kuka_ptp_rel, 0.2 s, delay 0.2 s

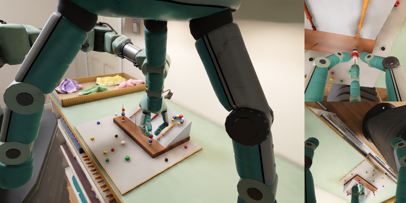R joints 120 42 -78 123 -99 128 97, 330 -171 360, 0 0 -100, -57 82 0, 142, tips 0 -82 147, 71 41 147, -71 41 147. L joints 93 46 -103 107 -120 95 4, 477 233 90, 0 0 -100, 88 -48 0, 20, tips 0 19 146, 16 -9 146, -15 -9 146. Torso joints 337. Base. Camera 299 -282 448, 29 87 -41, 95 -29 7

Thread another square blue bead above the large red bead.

L: PTP_REL {A1 0.84, A2 0.00, A3 0.18, A4 0.28, A5 0.43, A6 0.76, A7 -0.18}
L: GRIP(21.6)
